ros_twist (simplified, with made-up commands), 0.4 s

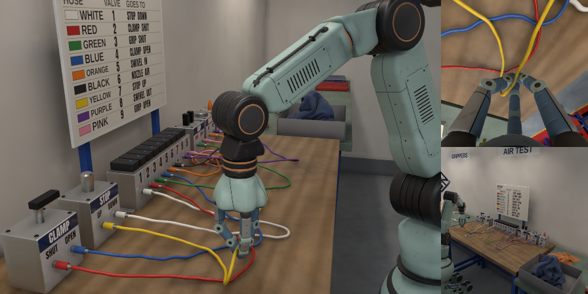R 330 259 59, 0 0 -100, -100 1 0, 0, tips 0 -4 147, 4 4 149, -5 3 149. Base. Camera 173 887 461, 28 -91 -30, -96 -29 -1

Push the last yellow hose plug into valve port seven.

twist: {linear: {x: -0.002, y: 0.002, z: -0.007}, angular: {x: -0.01, y: 0.00, z: 0.02}}
gripper: {position: 0.052}
thumb: {thumb_x: 0.000, thumb_y: -0.019, thumb_z: 0.014}
index: {index_x: 0.016, index_y: 0.008, index_z: 0.024}
middle: {middle_x: -0.016, middle_y: 0.009, middle_z: 0.025}
cmd_vel: {linear: {x: 0.000, y: 0.000}, angular: {z: 0.000}}
